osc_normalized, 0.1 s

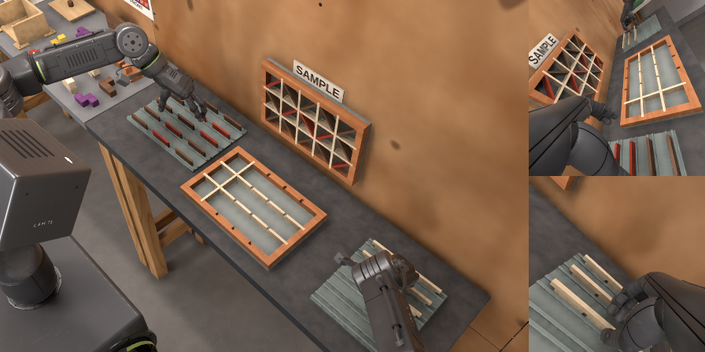R 567 -259 45, -1 0 -100, 100 1 -1, 16, tips 12 25 104, 20 53 105, 5 54 105, -9 33 55, -17 33 50. L 528 330 143, 0 0 -100, -50 86 0, 81, tips 13 11 103, 20 -89 104, 6 -90 105, -8 -33 56, -18 -33 50. Base. Camera 41 -435 995, 45 45 -78, 71 -70 0

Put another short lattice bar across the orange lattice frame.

[0.003, 0.002, -0.017, 0.000, 0.000, 0.000, 0.62, 0.000, 0.000, 0.000, 0.000, 0.000, 0.000, 0.000, 0.000, 0.000, 0.000, 0.000, 0.000, 0.000, 0.000, 0.000, 0.000, 0.000, 0.000, 0.000, 0.000, 0.000, -1.00, 0.000, 0.000, 0.000, 0.000, 0.000, 0.000, 0.000, 0.000, 0.000, 0.000, 0.000, 0.000, 0.000, 0.000, 0.000, 0.000, 0.000, 0.000]
